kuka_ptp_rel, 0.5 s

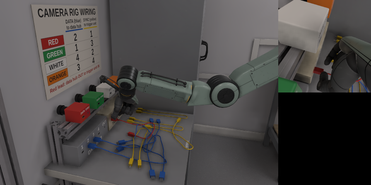R joints -32 51 53 -34 -97 113, 772 295 57, 32 21 -92, 20 -97 -15, 11, tips 21 35 129, 23 76 131, 8 53 83, -13 49 73. Torso joints 544. Camera 197 963 512, 53 -77 -36, -83 -56 0

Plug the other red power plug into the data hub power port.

PTP_REL {A1 -7.35, A2 -6.10, A3 12.28, A4 -10.65, A5 -10.37, A6 11.32}
GRIP(7.9)
SET_thumb({thumb_x 0.2, thumb_y 0.9, thumb_z 0.6})
SET_middle({middle_x -1.0, middle_y -1.0, middle_z 4.2})
SET_ring({ring_x 0.1, ring_y -1.2, ring_z 5.0})
